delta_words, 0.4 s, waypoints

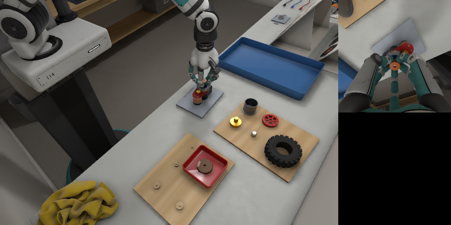R 83 578 650, 0 100 0, -80 0 61, 23, tips 0 -19 148, 19 -6 147, 12 16 147, -12 16 147, -18 -6 148. Camera 680, -7 76 65, 100 9 0

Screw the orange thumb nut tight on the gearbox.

R left 1 down 1 cw 22 close 18t500520488i476507484m484479483r515479483l526508482
